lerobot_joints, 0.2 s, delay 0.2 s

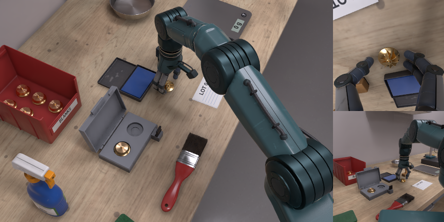R joints 1 -13 71 45 0 64 -111, 646 91 23, 0 0 -100, -54 84 0, 48, tips 0 -31 122, 10 31 123, -10 31 123. Torso joints 756. Camera 9 331 891, 52 -19 -83, -31 -95 3
{"j1.pos": 1.1, "j2.pos": -13.0, "j3.pos": 70.7, "j4.pos": 45.2, "j5.pos": -0.1, "j6.pos": 63.8, "j7.pos": -111.0, "grip.pos": 45, "thumb_x.pos": 0.0, "thumb_y.pos": -31.3, "thumb_z.pos": 122.0, "index_x.pos": 9.7, "index_y.pos": 30.8, "index_z.pos": 123.1, "middle_x.pos": -9.7, "middle_y.pos": 30.8, "middle_z.pos": 123.1, "t1.pos": 756.4}

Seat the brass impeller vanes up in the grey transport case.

{"j1.pos": 0.4, "j2.pos": -12.0, "j3.pos": 72.4, "j4.pos": 42.6, "j5.pos": -0.1, "j6.pos": 64.6, "j7.pos": -111.2, "grip.pos": 45, "thumb_x.pos": 0.0, "thumb_y.pos": -31.2, "thumb_z.pos": 122.2, "index_x.pos": 9.7, "index_y.pos": 31.1, "index_z.pos": 123.1, "middle_x.pos": -9.7, "middle_y.pos": 31.1, "middle_z.pos": 123.1, "t1.pos": 756.4}
